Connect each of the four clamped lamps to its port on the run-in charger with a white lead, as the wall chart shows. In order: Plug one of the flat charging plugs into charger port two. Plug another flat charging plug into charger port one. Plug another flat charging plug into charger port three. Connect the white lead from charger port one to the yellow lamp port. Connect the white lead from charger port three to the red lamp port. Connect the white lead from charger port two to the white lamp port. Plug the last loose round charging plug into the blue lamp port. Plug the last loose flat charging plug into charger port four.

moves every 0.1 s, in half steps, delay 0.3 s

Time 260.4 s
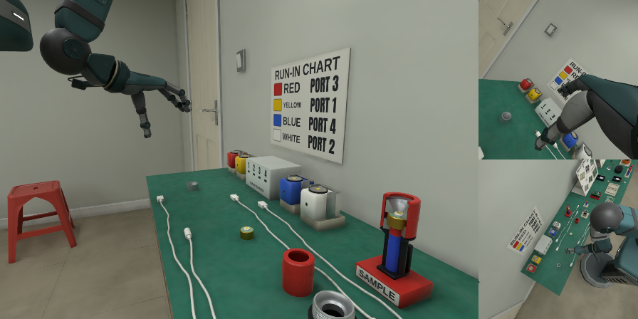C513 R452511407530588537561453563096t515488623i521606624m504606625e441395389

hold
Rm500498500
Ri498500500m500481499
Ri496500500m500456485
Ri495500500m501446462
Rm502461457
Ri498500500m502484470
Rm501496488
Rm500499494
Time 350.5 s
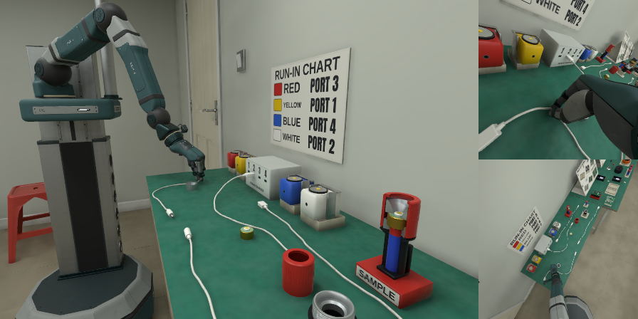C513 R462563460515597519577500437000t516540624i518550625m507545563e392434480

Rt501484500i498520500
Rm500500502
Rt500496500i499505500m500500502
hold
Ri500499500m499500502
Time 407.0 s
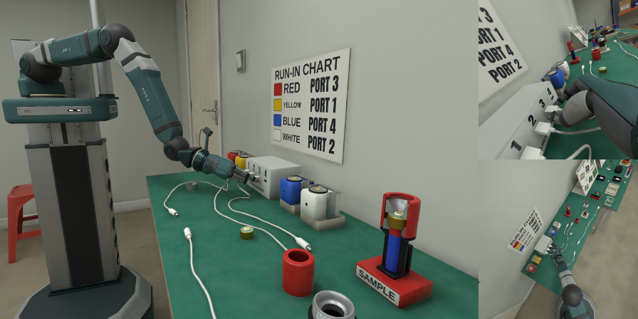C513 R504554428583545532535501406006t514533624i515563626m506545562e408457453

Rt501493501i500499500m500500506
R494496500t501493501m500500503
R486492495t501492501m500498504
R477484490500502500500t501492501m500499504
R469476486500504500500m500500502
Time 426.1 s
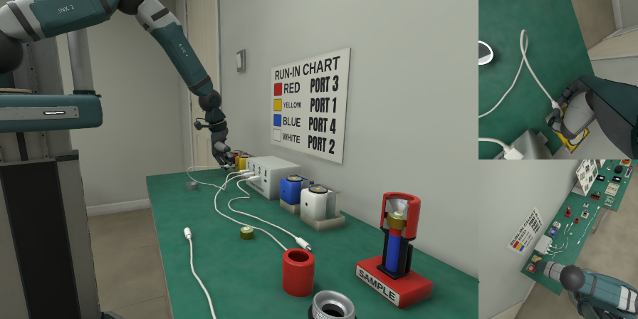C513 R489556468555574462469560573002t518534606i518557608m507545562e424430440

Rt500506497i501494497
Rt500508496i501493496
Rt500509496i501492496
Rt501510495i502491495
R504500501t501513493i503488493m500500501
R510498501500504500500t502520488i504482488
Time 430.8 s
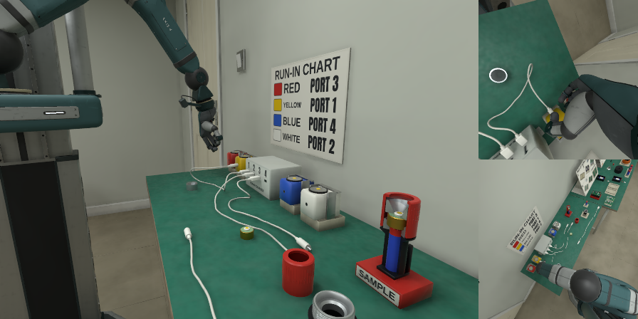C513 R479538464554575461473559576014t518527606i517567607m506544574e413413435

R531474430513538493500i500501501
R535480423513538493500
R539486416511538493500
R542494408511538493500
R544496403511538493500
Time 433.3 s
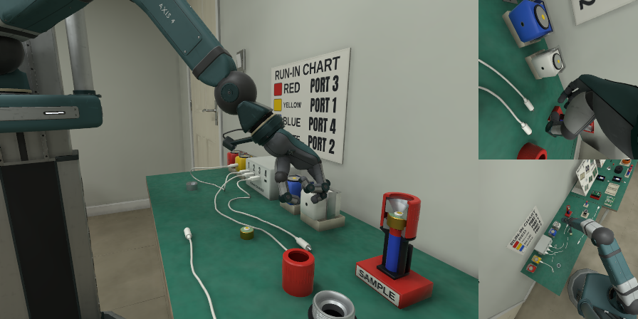C513 R526551354512587452593507535014t517527607i518567608m506543574e435439382

hold
hold
hold
hold
hold
hold
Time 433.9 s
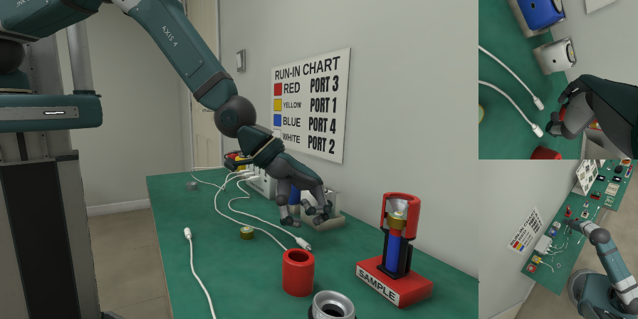C513 R527556353512587452594505534014t517527607i517567608m506543574e436443381

hold
R493518508
R489536515500498500500
R489544513
R495536509
R496532505
R499526502
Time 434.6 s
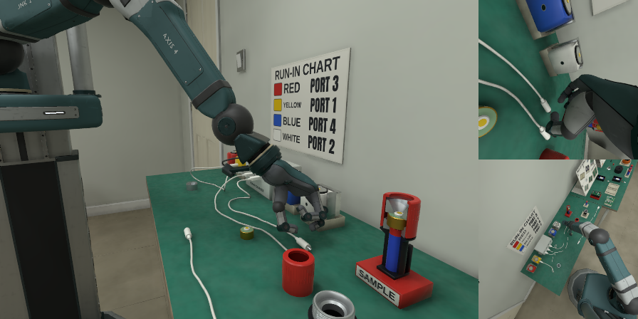C513 R525562355513587452594505534014t517527607i517567608m506543574e437446382

R500516500
hold
hold
Rt500505499i500495500
hold
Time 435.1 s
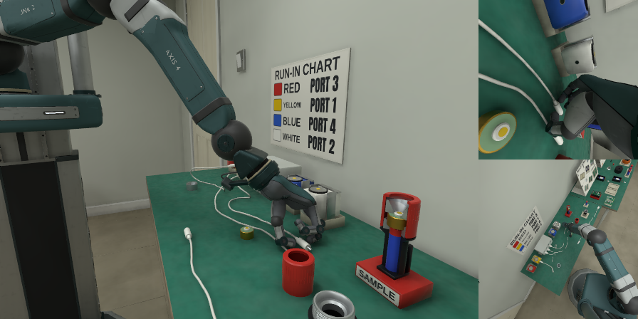C513 R525567356513587452594505535013t517527607i518567608m506543574e438450382

Rt500504500
Rt500502500i500495500
hold
Rt500502500i500495500
Rt500503500i500495500
Rt500503500
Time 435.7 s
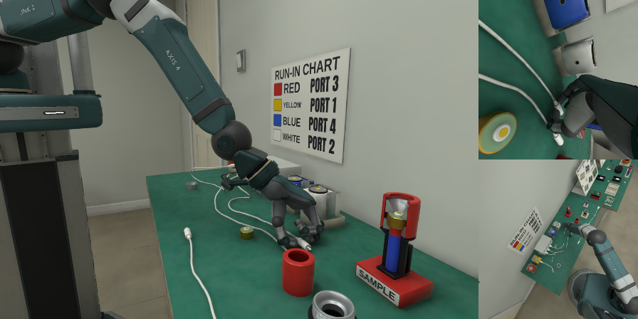C513 R525567356513587452594505535005t517532606i518561608m506543574e438450382

Rt500500499i500499499
Rt501504497i501495497m500500497
Rt501509495i502491495
Rt501510495i502490495m500500497
Rt501511495i502489494m500500497
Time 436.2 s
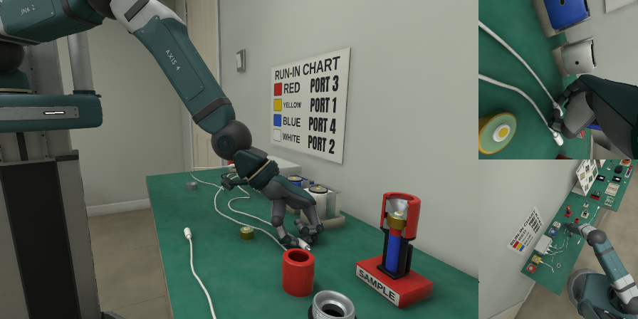C513 R525567356513587452594505535002t517534606i518558608m506543574e438450382

Rm500500497
Rm500500497
Rm500500497
R501494498
R501480498m500500497
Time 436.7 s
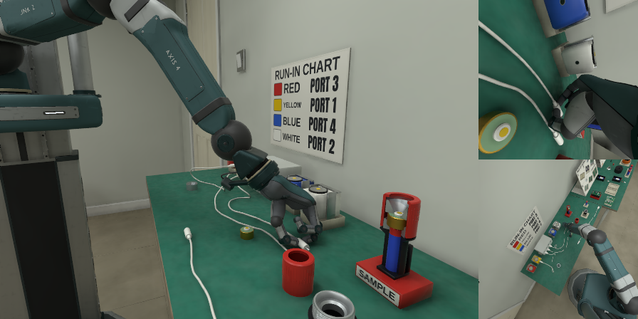C513 R525567356513587452594505535001t518534606i518557607m506544569e438450382

R503464499t501509495i502490495m500500497
R501458498t500506497i501493497m500500497
R501468498t500505498i501495498m500501498
Ri501495497
Rm500501499
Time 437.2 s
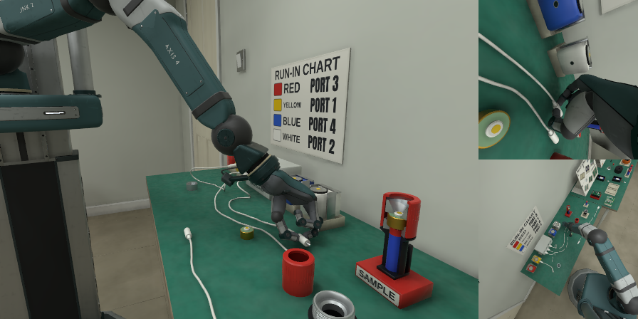C513 R525562356513587452594505535002t518534606i518557608m506544564e437445382

R500500500
hold
R494486506500498500500
R482464517497494501500
R469438530497492503500
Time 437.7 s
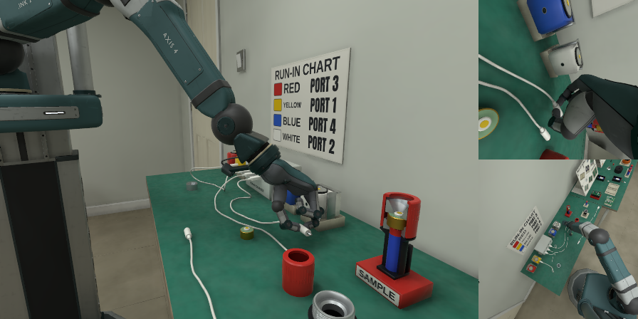C513 R525560356513587452594505535002t518534606i518557608m506545562e437444382

R458418539496490505500i501494496
R454410546496488507500t501507497i502493496
R454408553495484509500t501508496i502492495
R452412558493482508500t501509495i502491495
R450420564493480508500t501510495i501490494
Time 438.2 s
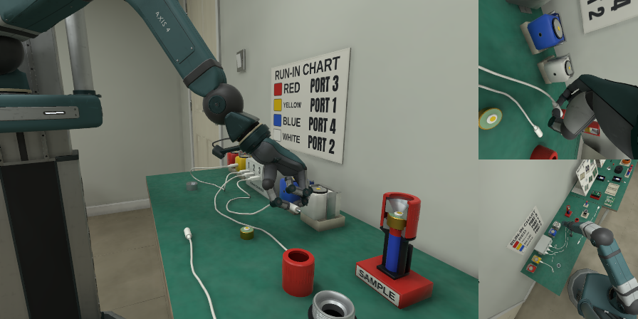C513 R519546362514586451591508540002t518534607i518557608m506545562e430427387

R445428573493478508500t501511494i501489493
R444436579493476510500
R442442584493474510500
R443444587493472510500
R446444586493472508500
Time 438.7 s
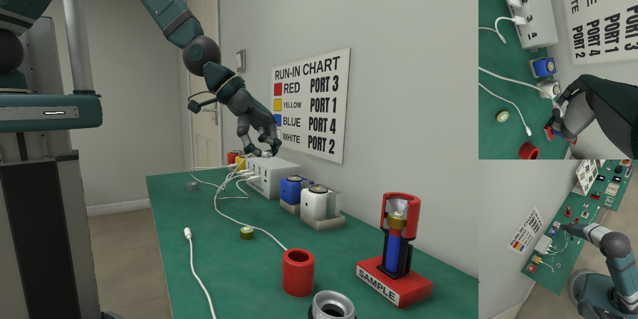C513 R506525379518584448582516555002t518534606i518557608m506545562e416407396

R446442586493470508500
R445444587491470510500
R444448591491468510500
R443460593491466510500
R443472595491464508500
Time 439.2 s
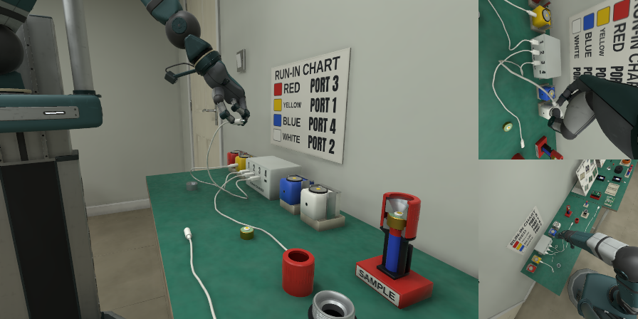C513 R493511400525581447565526572002t518534606i518557608m506545562e399395404

R444486598491462508500
R445498600491462508500
R446510603491462508500
R448520603492460506500
R450526604492460506500
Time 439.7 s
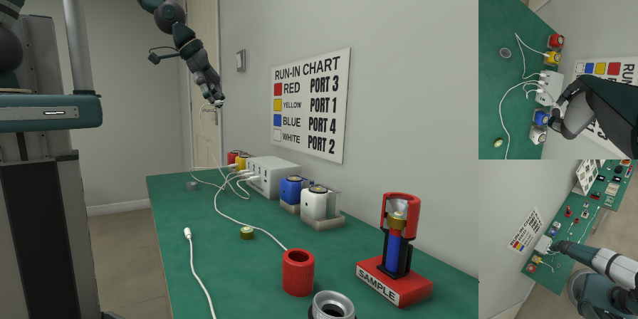C513 R479503423536579450538537585002t518534606i519557608m506545562e388390410

R451530602492462506500
R453538601492462506500
R458550600491462503500
R465564596491462503500
R473578590491466503500
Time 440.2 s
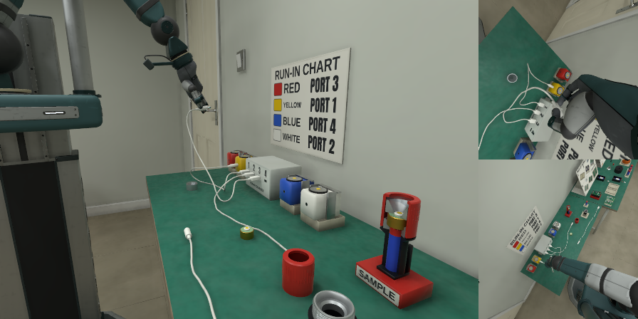C513 R468509448548577458506545589002t518534606i519557608m506545562e388392418

R481592580493472502500
R486600569493476502500
R491604560493478502500
R494606553494480500500
R504600547496484501500
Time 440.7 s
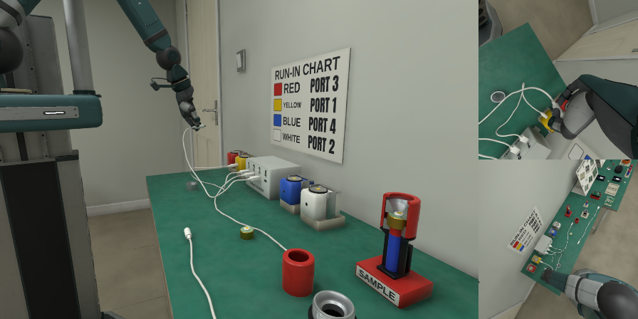C513 R462527469557575467480552583002t518534606i519557608m506545562e400403434

R518584543497490501500
R530562537498494499500
R537542529500498500500
R532522519
R516508509
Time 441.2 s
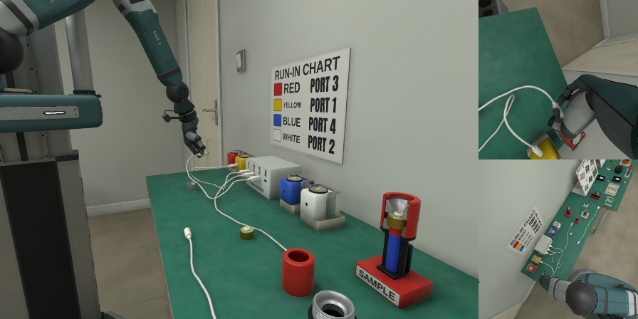C513 R465551481560575471468555577002t518534606i519557608m506545562e411421447

R503502503t500509495i502490494
Rt500505497i501493496
Rt500504498i501494497
hold
hold
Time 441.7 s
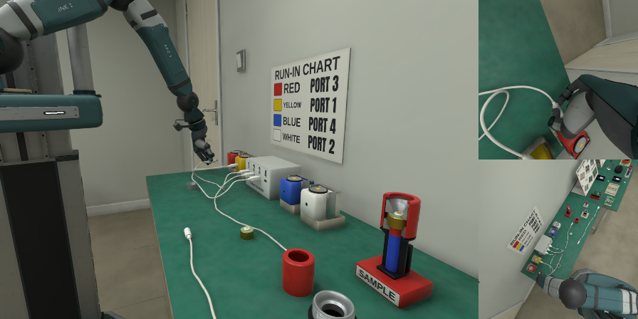C513 R470556484560575471468556577002t518534606i519557608m506545562e414425449

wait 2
R500500500500500500500
R509500505499502502500
R529502514496506507500
R543504518495506509500
R543504518496506507500t500505497i501494496
R533500515t500506497i502493496
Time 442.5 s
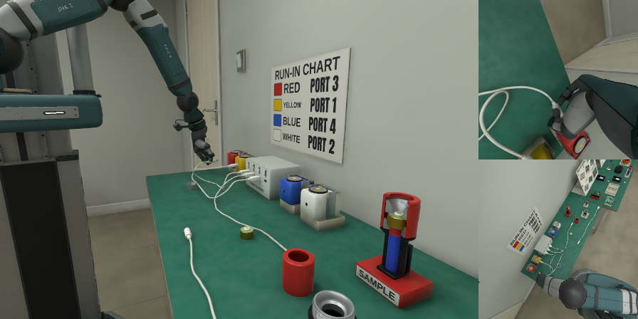C513 R471556485559575470468556577002t518534606i518557608m506545562e415427449

R522498509499502502500
R515500507t500505498i501495497
R513500506
R509498505
R505498504i501494497
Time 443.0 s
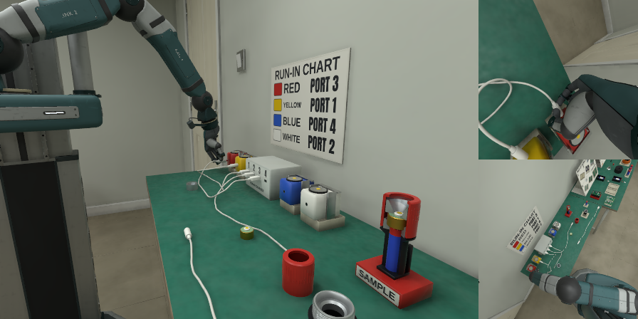C513 R480556488554577466468556576002t518534606i520556608m506545562e418433450

Rt500507497i501493496
Rt500508496i501492495
Rt500509496
R506498502500502500500t501514492i503487491m500500501
R513498504499504504500t502521487i505481486
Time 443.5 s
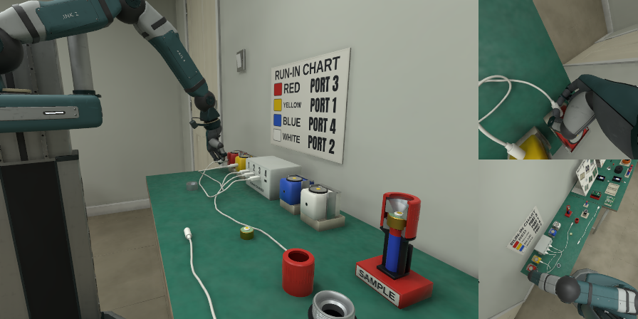C513 R481556489554577466468556576002t518534607i519556608m506545562e418433450

R519496506498506506500
R521494507t502523486i505480486
R520494504
R516494503m500500499
R512496502
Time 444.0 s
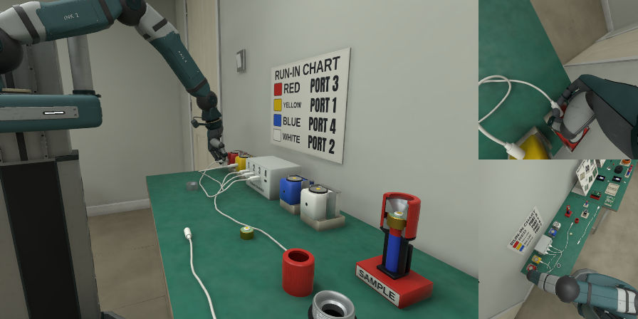C513 R483556489551578463469557576002t519534607i519556607m506545563e419435451

R506496502
R500498500
R496498499
R495498496500500500500
R495500496
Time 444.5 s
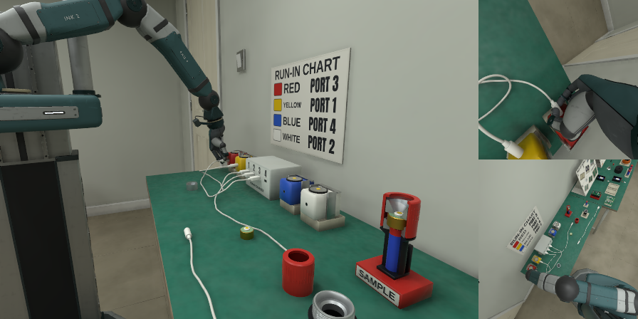C513 R483556490551578463469557576002t519535607i518557608m506545562e419435450

hold
R499498497
R501498498
hold
hold
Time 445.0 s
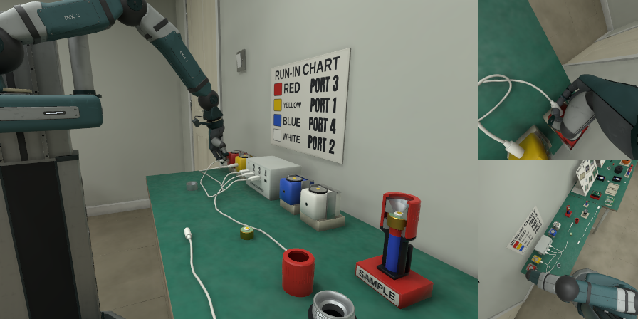C513 R483556489551578463469557576001t519535607i518557609m506545562e419435450

Rt501513492i503487492
Rt500501499i500498499
Rt500498500i500502500
Rt500496500i500504500
R500500500t499491500i499510499m500499502
Rt499491500i499510499m500499507
Rt499495500i499506499m500498507
Rt499499500m500499507
R497496501m500500505
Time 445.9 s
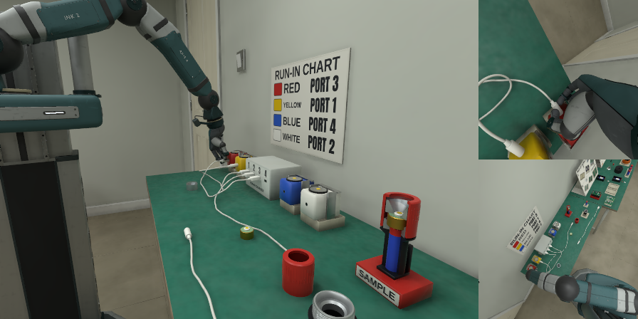C513 R483556489551578463469557576011t518528607i518564608m506544564e419435450

R492488506t500501499m500501504
R485480508500498500500
R479472508500496500500
R468460500500496500500i500499500
R459446489500496500500
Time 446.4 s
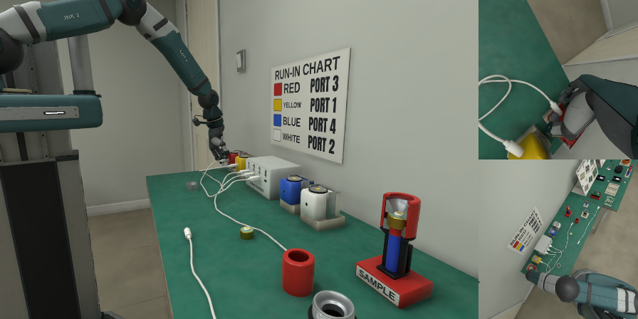C513 R482554490551578463469556576015t517526607i517568607m506543573e418433450

R454444481
R458450480499498502500
R469464486499498502500
R485482493
hold
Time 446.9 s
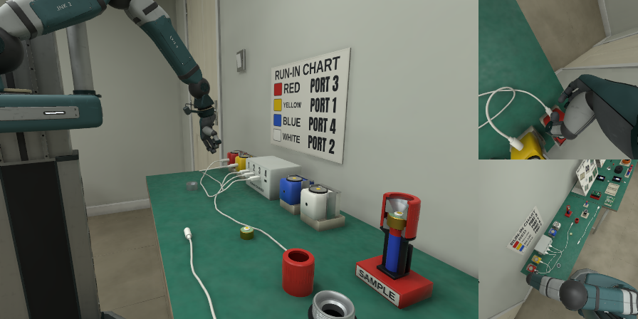C513 R473543489553578465466556576014t517527606i517567607m506544574e410420447

hold
hold
R501500498500500500500
R502494492503504499500
R507484479505512497500
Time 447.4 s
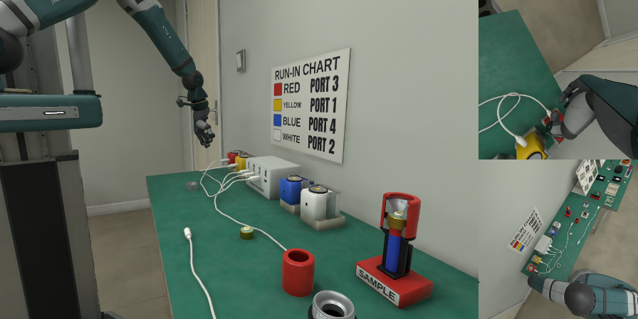C513 R470539487552578465466556575014t517527606i517567607m506544574e409417446

R512472462510522495500
R519466447513530493500
R526466433514534494500
R533472422513536493500
R537478411513536493500
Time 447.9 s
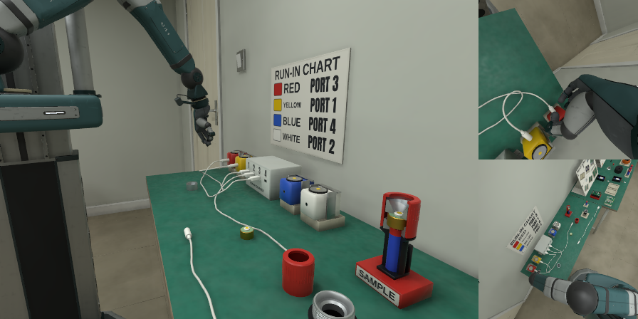C513 R471536482551578464475553581014t517527606i517567607m506544574e408412441

R538488399511536493500
R540494393510536495500
R543500392508536494500
R545502391508536494500
R544502388508534494500
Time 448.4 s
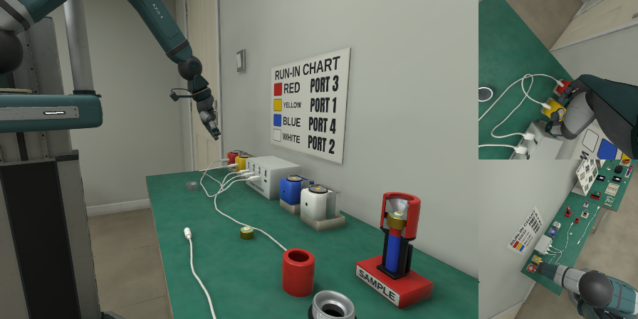C513 R479530460543580457506544589014t517527606i517567607m506544574e409406429

R543500386506534494500
R543496384506534494500
R543496384506536494500
R542498387506534494500
R540500387506534494500
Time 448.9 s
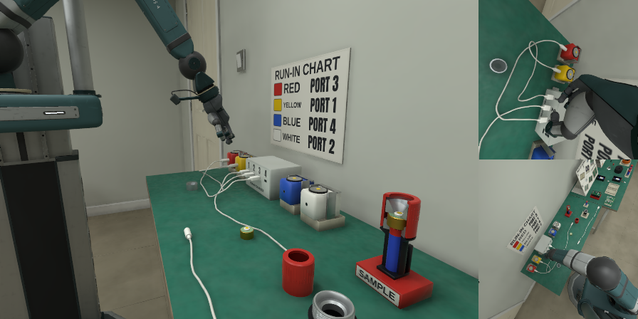C513 R489530432532581451536537586014t517527606i517567607m506544574e413406416

R540500387507534492500
R542500387507532492500
R540500387505532491500
R542498387505530491500
R541498389505530491500
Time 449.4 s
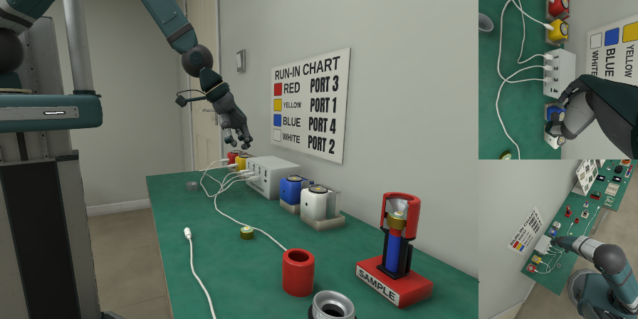C513 R499530404521583448563529572014t517527606i517567607m506544574e417409404

R539498391505530491500
R537498390506530489500
R537498390506528489500
R537504390505528491500
R538518394505526491500
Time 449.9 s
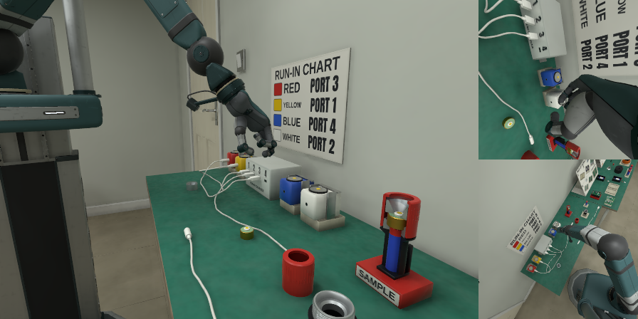C513 R509530377513585448582520554014t517527606i517567607m506544574e421414393

R535544404504522489500
R529570421504518489500
R522592444503514490500
R516596463502510492500
R510584480502506494500
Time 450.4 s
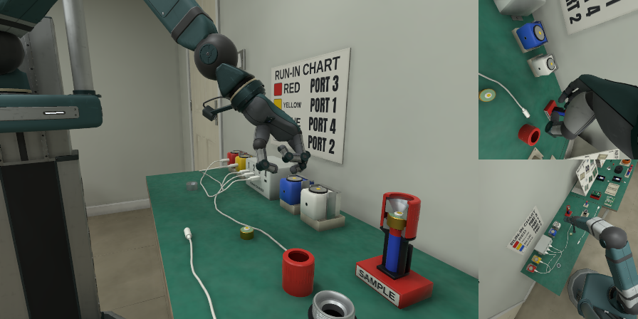C513 R517536351509586450593511535014t517527606i517567607m506544574e428426381

R506558489501504496500
R501528496
hold
R499500502
hold
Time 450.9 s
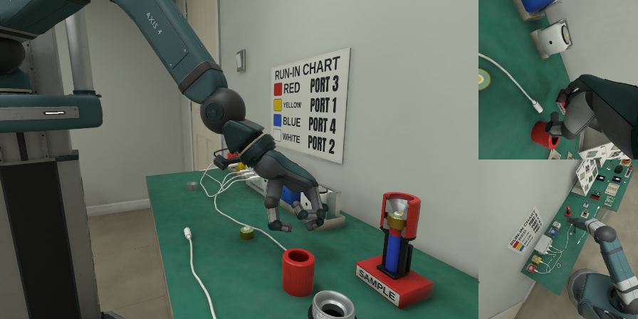C513 R521555343509587451596506527014t517527606i517567607m506544574e434441377

hold
hold
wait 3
R498520499
R496540501
R496546499
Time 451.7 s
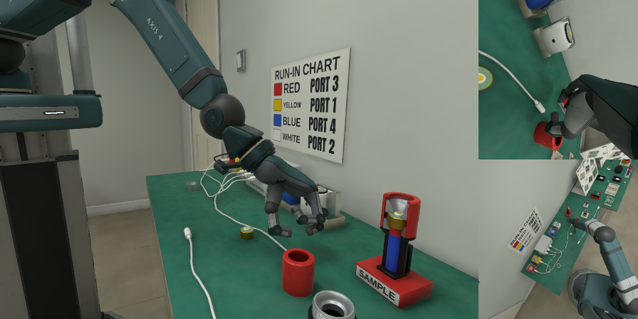C513 R521556343509587451596506528014t517527606i517567607m506544574e434441377

R498538499
R498532499
R497526501
R500514500
hold
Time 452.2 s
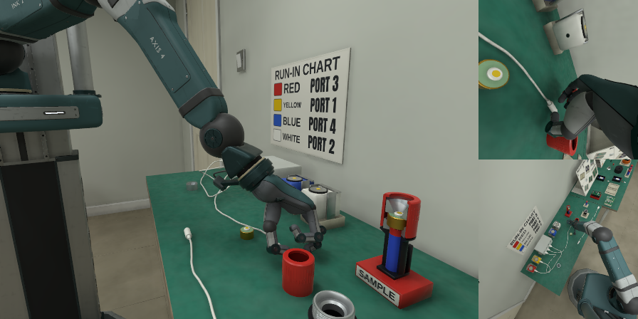C513 R520565343509587451596506527014t517527606i517567607m506544574e436448376

hold
Rt500504500i500496500
hold
Rt500504500i500495500
Ri500496500
Rt500502500i500496500
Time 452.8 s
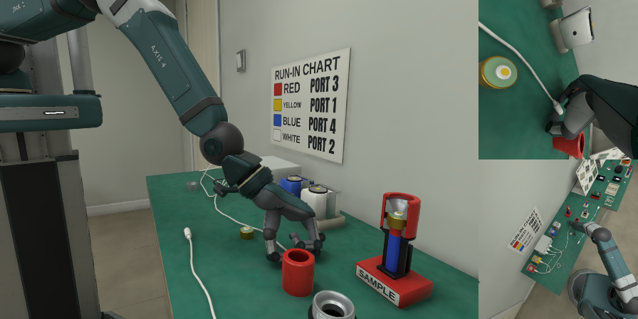C513 R520567343509587451596506527011t518528606i517565607m506544574e436450376

Rt500502500i500496500
Rt500503500i500496500
Rt500503500i500496500
Rt500502500i500500501
R498502499t501502498i501497498m500500499
